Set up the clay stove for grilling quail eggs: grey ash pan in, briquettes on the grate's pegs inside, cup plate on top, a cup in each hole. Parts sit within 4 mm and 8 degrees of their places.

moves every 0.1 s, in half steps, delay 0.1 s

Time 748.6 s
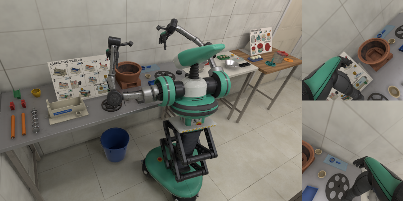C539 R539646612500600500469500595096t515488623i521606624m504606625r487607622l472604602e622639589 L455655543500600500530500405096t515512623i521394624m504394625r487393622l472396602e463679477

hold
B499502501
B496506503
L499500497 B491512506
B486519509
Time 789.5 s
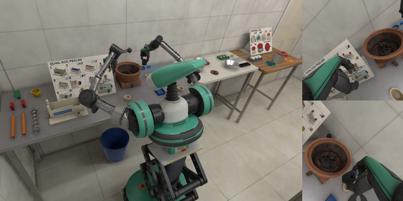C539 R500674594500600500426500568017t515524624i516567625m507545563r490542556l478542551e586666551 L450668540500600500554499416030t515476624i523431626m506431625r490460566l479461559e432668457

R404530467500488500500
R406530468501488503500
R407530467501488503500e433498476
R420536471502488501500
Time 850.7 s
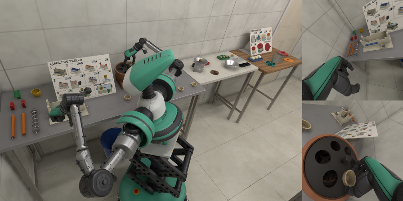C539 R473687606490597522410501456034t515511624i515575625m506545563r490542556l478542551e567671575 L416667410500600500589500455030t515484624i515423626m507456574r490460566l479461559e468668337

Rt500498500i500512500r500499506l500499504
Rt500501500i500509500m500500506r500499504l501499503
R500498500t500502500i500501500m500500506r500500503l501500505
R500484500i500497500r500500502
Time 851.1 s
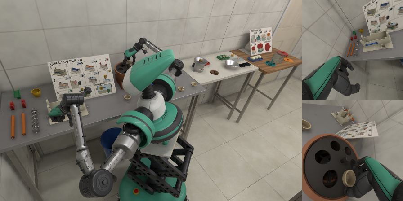C539 R473688606490597522410501456043t515508624i515588625m506544570r490540561l478540555e567671575 L416667410500600500589500455030t515484624i515423626m507456574r490460566l479461559e468668337

R500466500r500500502l500500504
R497450501m500500501r500500502l500500502
R497442501r500500502
R498450499r500500502
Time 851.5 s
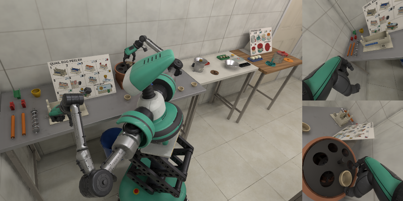C539 R472680606490597522410501456040t515509624i515585625m506544574r490540564l478539559e562670576 L416667410500600500589500455030t515484624i515423626m507456574r490460566l479461559e468668337

R501464498
R500480500r500500501
hold
hold
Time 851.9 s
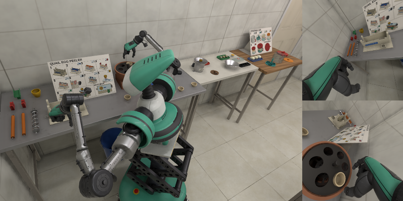C539 R472673606490597522410501456040t515509624i515585625m506544574r490540566l479539559e560670577 L416667410500600500589500455030t515484624i515423626m507456574r490460566l479461559e468668337

hold
B500503496
B500512486
B501524472
B503536458
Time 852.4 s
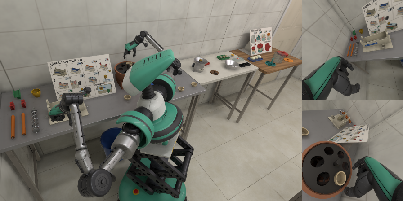C539 R476674606491597522409501459040t515509624i515585625m506544574r490540566l479539559e563670571 L414667412500600500588500453030t515484624i515423626m507456574r490460566l479461559e461668336

B504546446
B504554438
B505558433
B505559431
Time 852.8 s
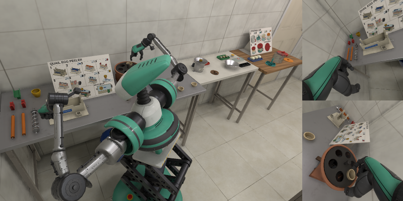C539 R493673595495597523403501475040t515509624i515585625m506544574r490540566l479539559e574670545 L400667414500600500579500439030t515484624i515423626m507456574r490460566l479461559e432668331

B505557433
B504552439
B504544449
B502533461
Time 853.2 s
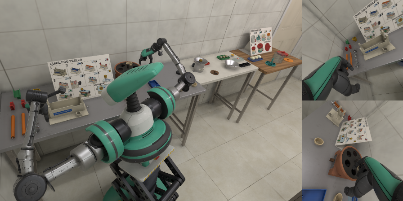C539 R510673580499597524400501493040t515509624i515585625m506544574r490540566l479539559e581670517 L384667419501600500566500425030t515484624i515423626m507456574r490460566l479461559e403668332

B501521475
hold
R505502503
hold
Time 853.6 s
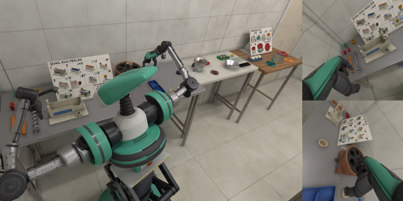C539 R515673574501597524400501500040t515509624i515585625m506544574r490540566l479539559e582670511 L379667422501600500561500421030t515484624i515423626m507456574r490460566l479461559e396668334

hold
hold
R498504508498506499500t500496500i500504500
R499514522496512500500
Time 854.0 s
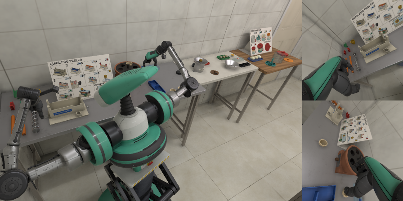C539 R515673575501597524400501500040t515509624i515585625m506544574r490540566l479539559e582670511 L380667422501600500561500421030t515484624i515423626m507456574r490460566l479461559e396668334

R499528540493522501500
R498536555492528502500
R498540564490532502500
R499542565490536502500
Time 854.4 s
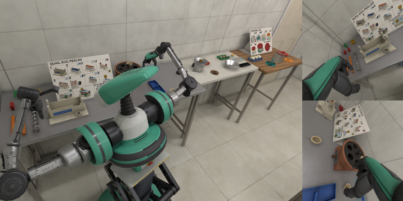C539 R515680584503598518401500517046t515505624i515589625m506544574r490540566l479539559e578670514 L380667422501600500561500421030t515484624i515423626m507456574r490460566l479461559e396668334

R497544566489536503500
R497542566491536504500
R497542566491536504500
R497544566491538504500
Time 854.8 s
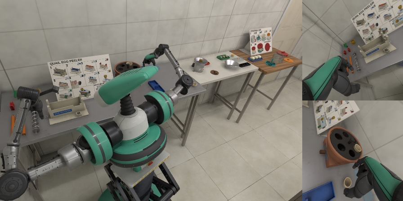C539 R515689598504600508409501542046t515505624i515589625m506544574r490540566l479539559e572670519 L380667422501600500561500421030t515484624i515423626m507456574r490460566l479461559e396668334

R498552564493536505500
R498562560494534506500
R499570545495524504500
R499570527498516504500
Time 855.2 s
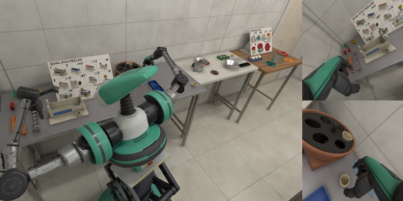C539 R515701611501600501423501563046t515505624i515589625m506544574r490540566l479539559e566672523 L380667422501600500561500421030t515484624i515423626m507456574r490460566l479461559e396668334

R501556512
R503538504
R502518501
R500506500500500500500
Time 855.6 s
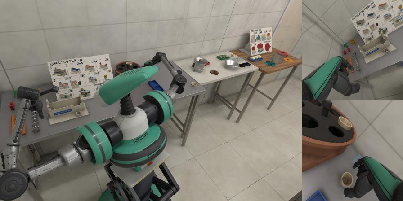C539 R515712613501600500426500567046t515505624i515589625m506544574r490540566l479539559e566674522 L380667422501600500561500421030t515484624i515423626m507456574r490460566l479461559e396668334

hold
hold
R502512501
R504524502
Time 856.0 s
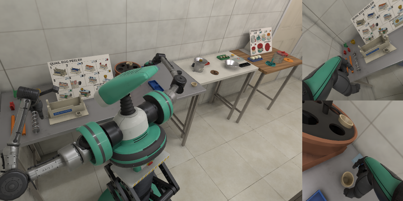C539 R515713614501600500426500567046t515505624i515589625m506544574r490540566l479539559e566675522 L380667422501600500561500421030t515484624i515423626m507456574r490460566l479461559e396668334

R504528500500502500500
R504524497
R503512499
hold
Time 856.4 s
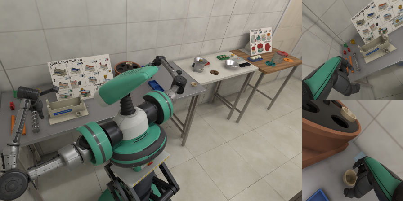C539 R516718614501600500426500568046t515505624i515589625m506544574r490540566l479539559e567676522 L380667422501600500561500421030t515484624i515423626m507456574r490460566l479461559e396668334

R500500500
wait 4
R503500499
hold
hold
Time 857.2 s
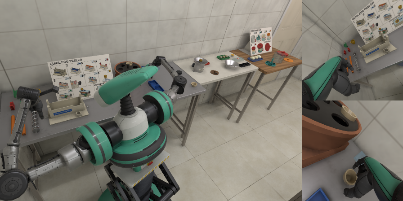C539 R516718614501600500426500568046t515505624i515589625m506544574r490540566l479539559e567676522 L380667422501600500561500421030t515484624i515423626m507456574r490460566l479461559e396668334

hold
Rt500505500i500495500
R500498500
Ri500495500
Rt501504500i500495500
Rt500504500i500495500
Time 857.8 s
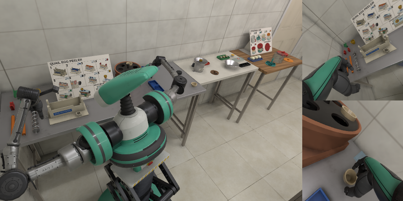C539 R516718614501600500426500568039t515510624i515583625m506544574r490540566l479539559e567676522 L380667422501600500561500421030t515484624i515423626m507456574r490460566l479461559e396668334

Ri500495500
Rt500503500i500495500
Rt500503500i500495500
Rt500504500i500495500
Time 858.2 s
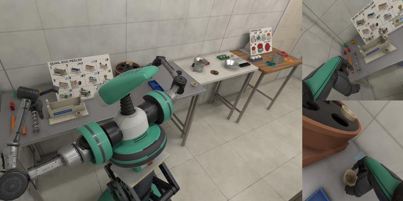C539 R516718614501600500426500568032t515514624i515577625m506544574r490540566l479539559e567676522 L380667422501600500561500421030t515484624i515423626m507456574r490460566l479461559e396668334

Rt500502500i500497500
Rt501508499i501492499m500500498r500500498l500500499
Rt501513498i501487498m500500497r500500497l501500497
R500492500t501514498i501486497m500500497
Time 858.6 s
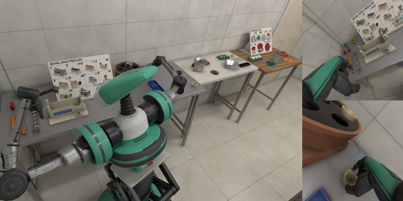C539 R516718614501600500426500568029t515515624i515575625m506544572r490540564l479539558e567676522 L380667422501600500561500421030t515484624i515423626m507456574r490460566l479461559e396668334

R498476499t501516498i502484497m500500497r500500497l501501497
R497456501i502484497m500500497r500500497
R497440501m500500497l500500498
R494430499499504502500m500500497r500500497l500500498e491480504
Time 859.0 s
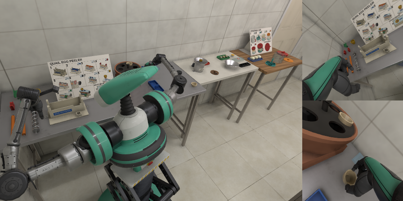C539 R515710614500600500426500568029t515516624i515575625m506544568r490540561l479540555e566674523 L380667422501600500561500421030t515484624i515423626m507456574r490460566l479461559e396668334

R490424493500508500500
R484416487500512500500m500500497r500501497l500501498
R472410481500518500500
R460410477500526500500m500500497l500501498
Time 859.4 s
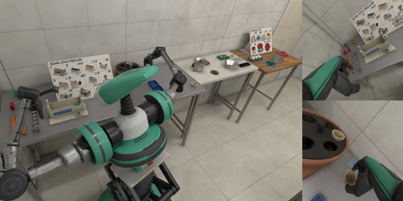C539 R512692611500600500433500574029t515516624i515575625m506544565r490541558l478541553e564670523 L380667422501600500561500421030t515484624i515423626m507456574r490460566l479461559e396668333

R451416474500532500500
R445432471498534499500m500501498r500501499
R443452470498536499500
R444472468500536500500
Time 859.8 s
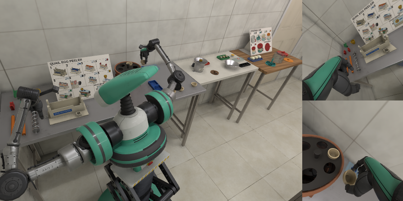C539 R500678605500600499453501588029t515516624i515575625m506545563r490541557l478541551e560667525 L380667422501600500561500421030t515484624i515423626m507456574r490460566l479461559e396668333

R444488468500536500500r499502499e481490506
R451502472500532500500e480488508
R460508477500524500500
R473514483500518500500
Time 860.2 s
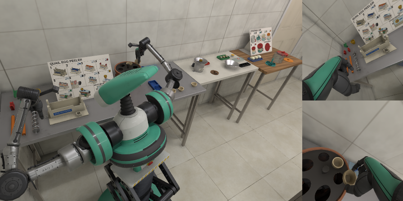C539 R490677600500600500475500597029t515516624i515575625m506545562r490543556l478541551e556665527 L380667422501600500561500421030t515484624i515423626m507456574r490460566l479461559e396668334

R481516490500512500500
R489512494
hold
R501500498
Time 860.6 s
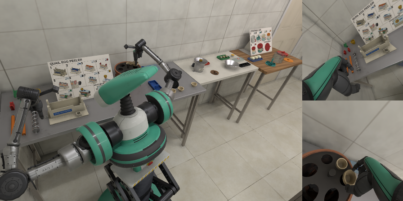C539 R487680598500600500480500598029t515516624i515575625m506545562r490543556l478541551e555666527 L380667422501600500561500421030t515484624i515423626m507456574r490460566l479461559e396668334

hold
hold
R500508500498502499500
R500520500
R501526498
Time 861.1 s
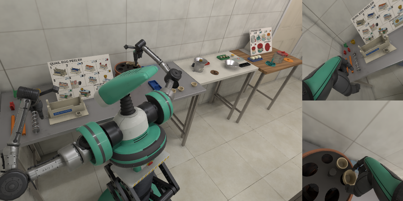C539 R487682598500600499481501598029t515516624i515575625m506545562r490543556l478541551e555666527 L380667422501600500561500421030t515484624i515423626m507456574r490460566l479461559e396668334

R503524499
R500522500
R500518500
R500512500
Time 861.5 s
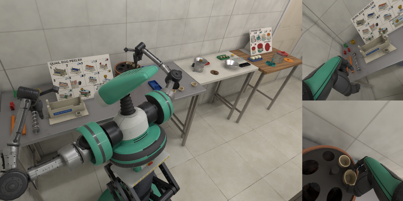C539 R487687598500600499481501598029t515516624i515575625m506545562r490543556l478541551e557668527 L380667422501600500561500421030t515484624i515423626m507456574r490460566l479461559e396668334

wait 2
Rt500512498i501488498
Rt500504500i500496500
Rt500499500i500501500
Rt500499500i500501500
Rt500498500i500502500
Rt500498500i500502500
Rt500495500i500506500m500500502r500499501l500499501
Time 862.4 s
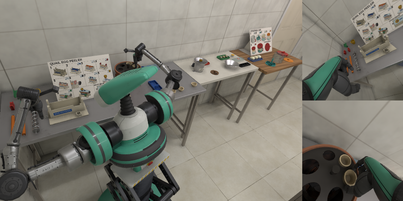C539 R487687598500600499481501598033t515513625i515578626m506545562r490543556l478541551e557668527 L380667422501600500561500421030t515484624i515423626m507456574r490460566l479461559e396668334

Ri500507500m500499506r500499502l500499504
Rt500497500i500505500m500498507r500498506l500499503
Rm500499507r500499504l501499506
R501496498m500500506r500499507
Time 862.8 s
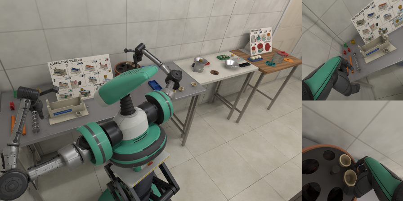C539 R487687598500600499481501598040t515509625i515584626m506543570r490541561l478540555e557668527 L380667422501600500561500421030t515484624i515423626m507456574r490460566l479461559e396668334

R500484500l501499504
R499470497t500501500r500499503
R497466485500494500500m500500501r500500501
R494468468500486500500
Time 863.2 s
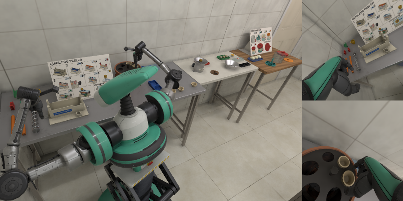C539 R487683597500600499480501598040t515509624i515584625m506543574r490540565l479539559e556667527 L380667422501600500561500421030t515484624i515423626m507456574r490460566l479461559e396668334

R496462452500476500500
R495456441500470500500
R493460433500466500500
R493466428500464500500
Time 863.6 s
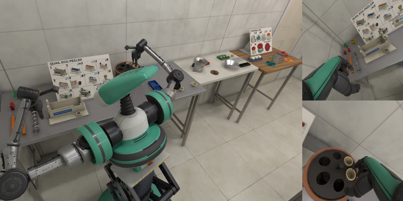C539 R485674585500600500460500592039t515509625i515584625m506543574r490540566l479539559e560666525 L380667422501600500561500421030t515484624i515423626m507456574r490460566l479461559e396668334

R491478427498464499500
R490488429498464499500
R490502429497464501500
R490512429499464502500
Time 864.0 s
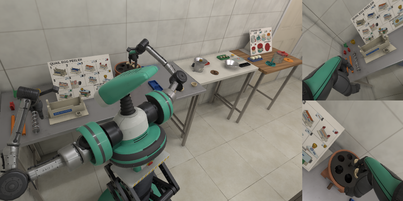C539 R483672570500600500437500578039t515509625i515584625m506543574r490540566l479539559e566667522 L380667422501600500561500421030t515484624i515423626m507456574r490460566l479461559e396668334

R492526430500464500500
R493538428498462499500
R493554428497464501500
R494568429497464501500
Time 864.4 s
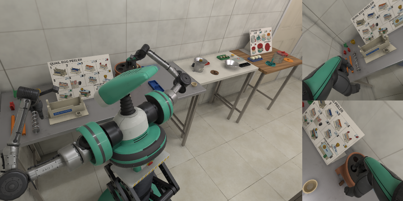C539 R481679555500600501419500558039t515509625i515584625m506543574r490540566l479539559e573669518 L380667422501600500561500421030t515484624i515423626m507456574r490460566l479461559e396668334

R493578435497466501500
R493582440497470501500
R492584442500472500500
R494582443500472500500
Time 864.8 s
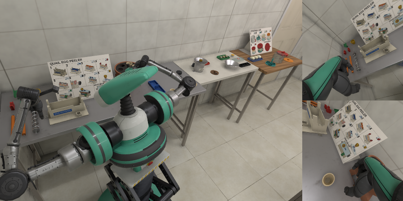C539 R479696541501600501408500538039t515509625i515584625m506543574r490540566l479539559e580671512 L380667422501600500561500421030t515484624i515423626m507456574r490460566l479461559e396668334

R494572452497474501500
R494560460497480501500
R496544473500486500500
R498530483500492500500
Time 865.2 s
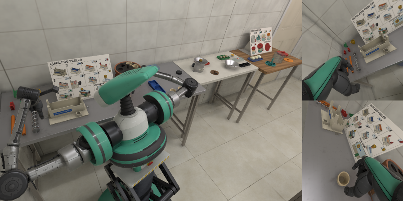C539 R478710533501600500403501523039t515509625i515584625m506543574r490540566l479539559e583671510 L380667422501600500561500421030t515484624i515423626m507456574r490460566l479461559e396668334

R499514493
R499504497
hold
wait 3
R503514504500498500500t500495500i500505500
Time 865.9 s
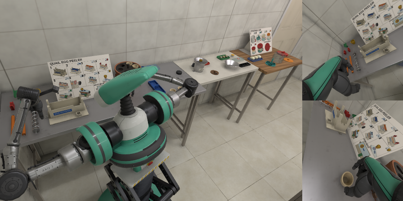C539 R477712532501600500402501522039t515509625i515584625m506543574r490540566l479539559e583671510 L380667422501600500561500421030t515484624i515423626m507456574r490460566l479461559e396668334

R503528506
R502532505t500496500
R499528502i500501500
R498516499
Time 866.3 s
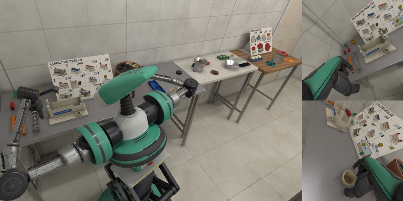C539 R478717533501600500402501521046t515505625i515589626m506543574r490540566l479539559e583672509 L380667422501600500561500421030t515484624i515423626m507456574r490460566l479461559e396668334

hold
R500500500
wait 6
Rt500504500i500496500
hold
Rt500504500i500496500
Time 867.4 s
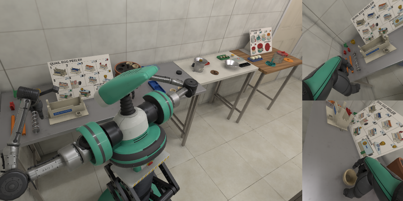C539 R478719533501600500402501521044t515506625i515587626m506543574r490540566l479539559e583672509 L380667422501600500561500421030t515484624i515423626m507456574r490460566l479461559e396668334

Rt500504500i500496500
Ri500496500
Rt500503500i500496500
Rt500503500i500495500
Rt500503500i500495500
Rt500503500i500495500
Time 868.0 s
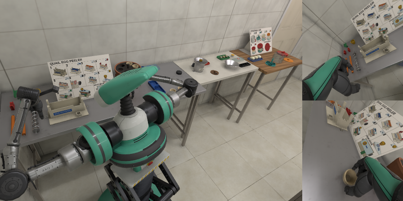C539 R478719533501600500402501521034t515512625i515579626m506543574r490540566l479539559e583672509 L380667422501600500561500421030t515484624i515423626m507456574r490460566l479461559e396668334

Rt500504500i500494500
Rt500504500i500494500
Rt500502500i500497500
Rt501508499i501492498m500500498r500500499l500500499
Rt501513498i502487497m500500497r500500497l501500497
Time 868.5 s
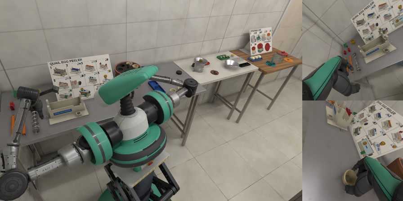C539 R478719533501600500402501521030t515514625i515575626m506543574r490540565l479539559e583672509 L380667422501600500561500421030t515484624i515423626m507456574r490460566l479461559e396668334

R500492500t501515498i502486497m500500497
R500478500t501516497i502485497m500500497r500500497l501501497
R501458507502498501500m500500497r500500497l501501497
R503440520t501515498m500500497
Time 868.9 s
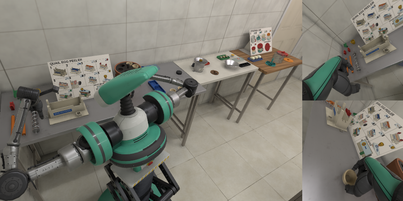C539 R478714533500600500402500521028t515515624i516574625m506543569r490540561l479540555e583671509 L380667422501600500561500421030t515484624i515423626m507456574r490460566l479461559e396668334

R505428534500498500500i501485497m500500497r500501497l500500498
R505418541498496499500
R504416548498494499500m500500497r500501497l500500498
R505418555500496500500
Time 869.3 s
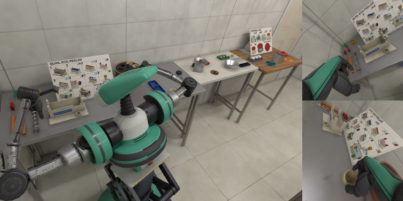C539 R479697542500600500402500518028t515515624i515574625m506543566r490541558l479540553e580671513 L380667422501600500561500421030t515484624i515423626m507456574r490460566l479461559e396668334

R507424563500496500500
R510426571500494500500m500501498r500501499l500501499
R511436578500494500500
R509450586500494500500
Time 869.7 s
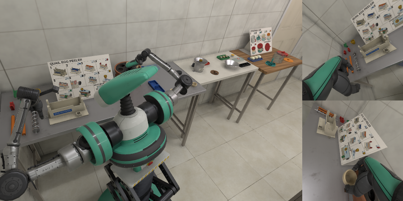C539 R481682557500600500401500514029t515515624i515574625m506544563r490542557l478541552e571670519 L380667422501600500561500421030t515484624i515423626m507456574r490460566l479461559e396668334

R509466591502492501500
R512482592503492499500e451490524
R512498583501494498500r499501499l500501499e459486517
R510508566501496498500e467496512
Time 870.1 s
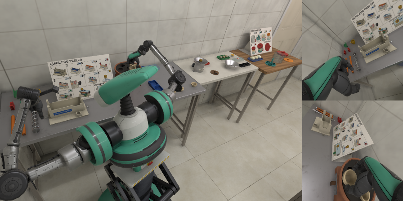C539 R484677576500600499400500508029t515515624i515574625m506544563r490542556l478541551e560668525 L380667422501600500561500421030t515484624i515423626m507456574r490460566l479461559e396668334

R507516547e474502511
R503518529503498499500e489504503
R501512514
hold
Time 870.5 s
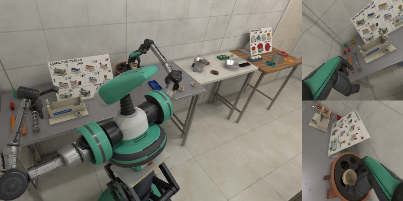C539 R485680583500600500400500507029t515515624i515574625m506544563r489543556l478542551e557669527 L380667422501600500561500421030t515484624i515423626m507456574r490460566l479461559e396668334

hold
hold
R502510501
R504518502
R502524501
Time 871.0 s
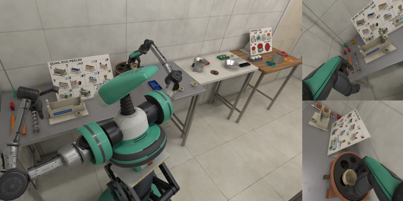C539 R485682583500600500400500507029t515515624i515574625m506544563r489543556l478542551e557669526 L380667422501600500561500421030t515484624i515423626m507456574r490460566l479461559e396668334

R500522500
R500522500
R501518498500502500500
R501510498
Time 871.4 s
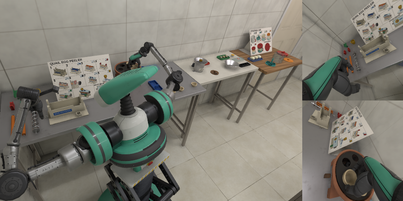C539 R485687583500600500400500507029t515515624i515574625m506544563r489543556l478542551e559671526 L380667422501600500561500421030t515484624i515423626m507456574r490460566l479461559e396668334

hold
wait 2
Rt500508499i501492499
Rt499500500i500500501
Rt500499500i500501500
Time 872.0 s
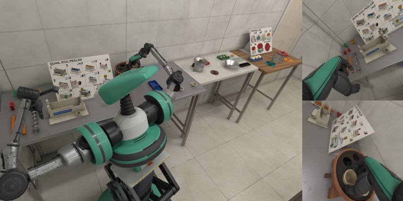C539 R485688583500600500400500508030t515514624i515574625m506544563r489543556l478542551e560671526 L380667422501600500561500421030t515484624i515423626m507456574r490460566l479461559e396668334

Rt500499500i500502500
Rt500499500i500503500
Rt500498500i500503500
Rt500494500i500510500m500499504r500499504l500499503
